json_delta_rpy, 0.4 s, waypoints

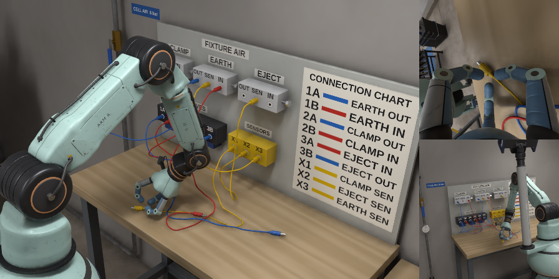R 357 125 20, -39 50 -77, 47 -61 -64, 21, tips 0 -18 133, 16 9 133, -16 9 132. Base. Camera -397 -860 880, 64 61 -46, 69 -72 0

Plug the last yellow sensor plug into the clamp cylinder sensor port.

{"arm": {"position": {"x": -5.8, "y": 5.6, "z": -15.3}, "rotation": {"roll": -0.1, "pitch": -0.1, "yaw": -0.4}, "grip": 0.14, "thumb": {"thumb_x": 0.0, "thumb_y": 3.0, "thumb_z": 0.0}, "index": {"index_x": -2.0, "index_y": -1.1, "index_z": 0.2}, "middle": {"middle_x": 2.1, "middle_y": -1.1, "middle_z": 0.2}}, "base": {"forward": 0.1, "left": 0.0, "turn_left": 0.0}}
